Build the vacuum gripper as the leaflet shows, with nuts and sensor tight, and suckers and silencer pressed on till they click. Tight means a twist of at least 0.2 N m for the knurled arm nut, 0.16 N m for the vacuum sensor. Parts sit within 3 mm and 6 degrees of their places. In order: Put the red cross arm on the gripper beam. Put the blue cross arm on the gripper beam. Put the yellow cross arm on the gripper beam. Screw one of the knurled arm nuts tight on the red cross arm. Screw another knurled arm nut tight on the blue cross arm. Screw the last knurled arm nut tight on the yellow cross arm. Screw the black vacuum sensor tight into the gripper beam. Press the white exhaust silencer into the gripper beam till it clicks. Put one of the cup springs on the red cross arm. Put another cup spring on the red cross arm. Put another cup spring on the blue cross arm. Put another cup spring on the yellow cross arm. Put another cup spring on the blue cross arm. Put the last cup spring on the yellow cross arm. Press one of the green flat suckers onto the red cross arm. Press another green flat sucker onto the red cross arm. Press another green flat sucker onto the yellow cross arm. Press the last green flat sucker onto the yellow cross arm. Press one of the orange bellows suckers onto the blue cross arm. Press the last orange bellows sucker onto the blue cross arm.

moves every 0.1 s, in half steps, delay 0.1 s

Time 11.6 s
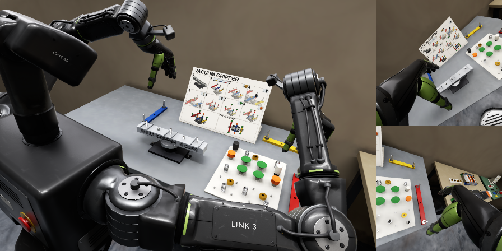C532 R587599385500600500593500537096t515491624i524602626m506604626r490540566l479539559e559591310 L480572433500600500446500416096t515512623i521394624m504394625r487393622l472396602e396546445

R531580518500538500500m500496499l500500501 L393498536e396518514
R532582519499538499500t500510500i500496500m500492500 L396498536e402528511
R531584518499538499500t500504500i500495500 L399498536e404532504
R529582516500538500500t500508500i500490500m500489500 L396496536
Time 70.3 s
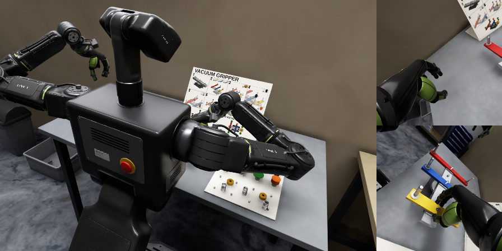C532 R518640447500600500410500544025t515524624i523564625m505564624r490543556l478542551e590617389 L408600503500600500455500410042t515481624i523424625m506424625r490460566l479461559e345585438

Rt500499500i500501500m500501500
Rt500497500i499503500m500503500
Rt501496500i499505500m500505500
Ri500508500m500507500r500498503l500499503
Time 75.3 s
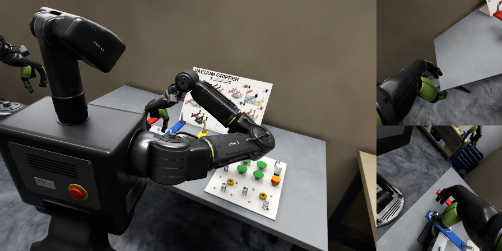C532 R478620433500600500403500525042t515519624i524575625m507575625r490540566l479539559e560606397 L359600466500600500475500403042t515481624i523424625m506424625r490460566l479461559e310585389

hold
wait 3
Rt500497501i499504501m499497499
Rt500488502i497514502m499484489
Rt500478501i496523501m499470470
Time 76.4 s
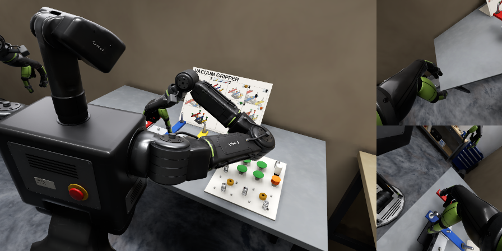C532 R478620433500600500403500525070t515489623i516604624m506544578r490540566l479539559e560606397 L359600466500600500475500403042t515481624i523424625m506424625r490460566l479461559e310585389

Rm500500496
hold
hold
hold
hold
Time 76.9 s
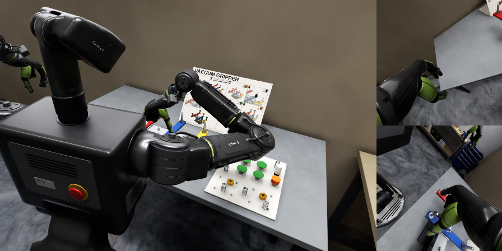C532 R478620433500600500403500525071t515488623i516605624m506544574r490540566l479539559e560606397 L359600466500600500475500403042t515481624i523424625m506424625r490460566l479461559e310585389

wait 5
R526500490500508500500t500503501i499497501
R553502481500518500500t500509501i499492501
R579502474500526500500t500508502i499491502
R593504469500530500500t500506501i500494501
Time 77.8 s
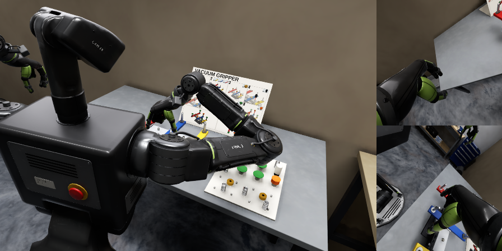C532 R488620430500600500407500536061t515495625i515598625m506544574r490540566l479539559e566605385 L359600466501600500475500403042t515481624i523424625m506424625r490460566l479461559e310585389

R599504466500534500500t500504500i500495500
R596506466500534500500t500509500i500490500
R595510468500534500500t500509500i500490500
R595516470500534500500t500510500i500489500
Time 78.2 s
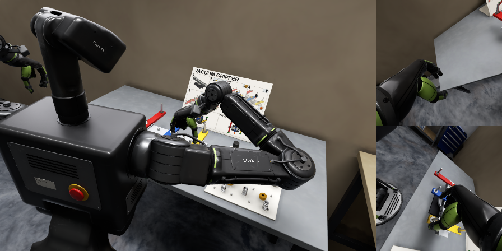C532 R509622423500600501419500558047t515503625i515588626m506544574r490540566l479539559e574598356 L359599465501600500475500403042t515481624i523424625m506424625r490460566l479461559e310585389

R595524470499532499500t500509500i500497500
R593534472499530499500t500509500i500497500
R590546474500528500500t500498500
R585552477500528500500t500500499i500493500m500500499r500500499e470438425
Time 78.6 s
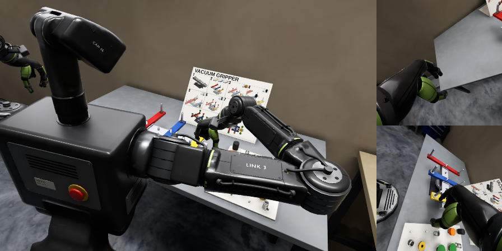C532 R529629417500600500434500575036t515512625i515583626m506544574r490540566l479539559e570581330 L359599465501600500475500403042t515481624i523424625m506424625r490460566l479461559e310585389

R579558477500528500500t500501500i500496500m501500500r499500500e473458446
R576562477500526500500t500509500i500495500m500500501r500500501
R573562479501526499500t500503500i500496500m500500501r500501500
R565560482500524497500t501507499i501490499m500500498r500500498l500500499
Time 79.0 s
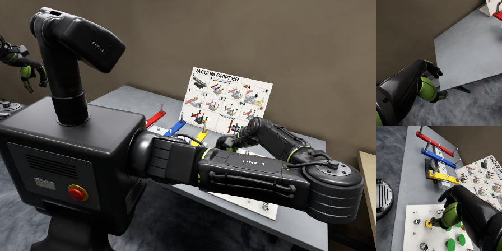C532 R545643412500600501451499587029t515516625i515577626m506544575r490540566l479539559e565574321 L359599465500600500475500403042t515481624i523424625m506424625r490460566l479461559e310585389

R543550488499516499500t500500499i500497499m500500499r500500499l500499500
R524536494t501507499i501494499m500500499r500500499l500500499
R510520499t500501500i500504500m500500501r500500501l500500501
hold
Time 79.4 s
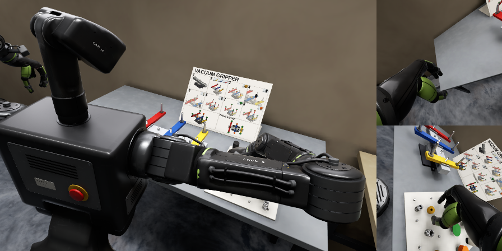C532 R552651410500600500457500590022t516520624i516571625m506544573r490540565l479539559e565574321 L359599465500600500475500403042t515481624i523424625m506424625r490460566l479461559e310585389

hold
hold
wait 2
R499500501
R497500503
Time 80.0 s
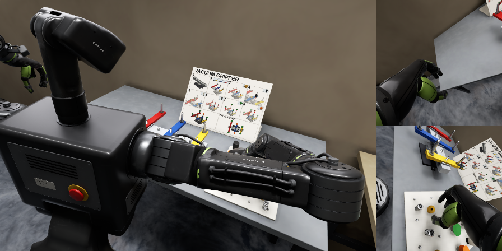C532 R552651410501600500457500590025t516519624i515575625m506544574r490540566l478539560e565574321 L359599465500600500475500403042t515481624i523424625m506424625r490460566l479461559e310585389

hold
hold
hold
R498518507
R498538510
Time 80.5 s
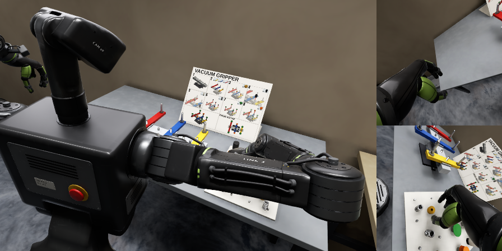C532 R551651410501600500457500590025t516519624i515575625m506544574r490540566l478539560e566575322 L359599465500600500475500403042t515481624i523424625m506424625r490460566l479461559e310585389

R498546507
R500542503
R500526500
R500510500
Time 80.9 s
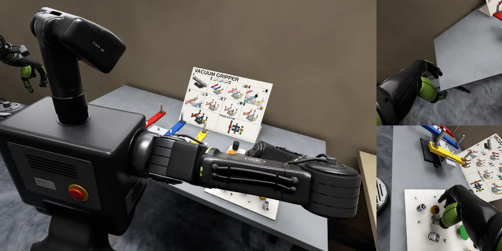C532 R551661411500600500457500590025t516519624i515575625m506544574r490540566l478539560e568578325 L359599465500600500475500403042t515481624i523424625m506424625r490460566l479461559e310585389

hold
hold
Rt500504500i500496500
R500500500
hold
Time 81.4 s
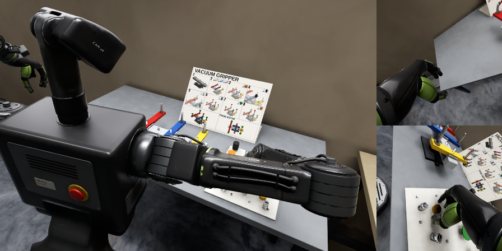C532 R551661411501600500457500590022t516521624i515573625m506544574r490540566l478539560e568578325 L359599465500600500475500403042t515481624i523424625m506424625r490460566l479461559e310585389

Rt500502500i500498500
Rt500506499i500494499m500500498r500500498l501500498
Rt500501500i500499500m499500500r501500500l501500500
Rt500505499i500495499m500500499r500500498l500500499
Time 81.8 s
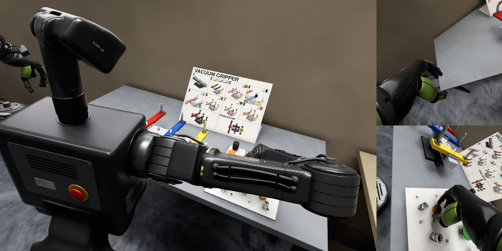C532 R551662411501600500457500590015t516526624i516568625m506543573r491540565l479539559e568578325 L359599465500600500475500403042t515481624i523424625m506424625r490460566l479461559e310585389

Rt499502501i499498501m500500502r500500501l500500501
Rm500500501
Rt500502501i500498501
R500498500t500504500i501495500
R500488500t500501500i501494500
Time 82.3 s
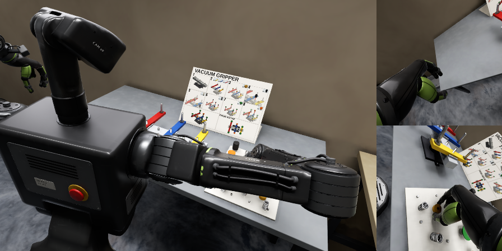C532 R551661411501600500457500590012t515528625i515566626m506543574r490540566l479539560e568578325 L359599465500600500475500403042t515481624i523424625m506424625r490460566l479461559e310585389

R497476503t500503499i500496499
R490462509t501508498i501492498m500500498r500500499l500500499
R478450517500496500500t501515496i501489496m500500497r500500497l500500497
R460444528500484500500i501488496m500500497l501500497
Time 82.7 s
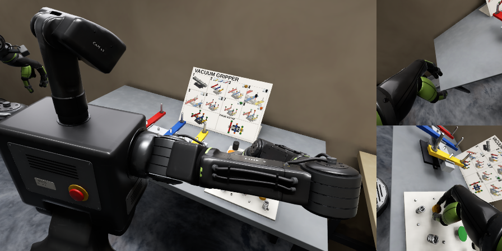C532 R548654413500600500456500590010t515529624i515564626m506543572r490540565l479539558e567576324 L359599465500600500475500403042t515481624i523424625m506424625r490460566l479461559e310585389

R446444541500472500500t501515496i502487496m500500497r500500497
R435446551500466500500m500500497r500500497l501501498
R429448556500466500500m500500497l500500498
R424450559500468500500m500500497r500500497l500500498
